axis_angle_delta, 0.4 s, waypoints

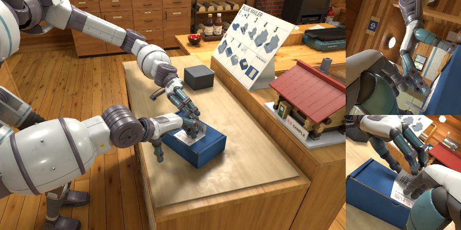R 676 -313 849, 26 20 -95, 75 57 32, 110, tips 21 -7 154, 29 123 155, 6 125 155. L 737 -220 899, 62 -62 -48, 19 71 -68, 39, tips 20 -28 154, 30 -88 155, 5 -88 154. Base. Camera 675 -920 1388, -1 82 -57, 100 0 -1

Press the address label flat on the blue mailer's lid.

right position: -0.2 -0.2 1.2; rotation: -0.48 0.87 0.09 0.9; gripper: 10.9; thumb: 0.0 0.1 0.0; index: 0.0 0.0 0.0; middle: 0.0 -0.2 -0.1
left position: 0.0 0.0 0.0; rotation: -0.84 0.54 -0.09 0.1; gripper: 4.0; thumb: 0.1 0.1 0.0; index: 0.0 -0.1 0.0; middle: 0.0 0.0 0.0
base: 0.0 0.0 0.0
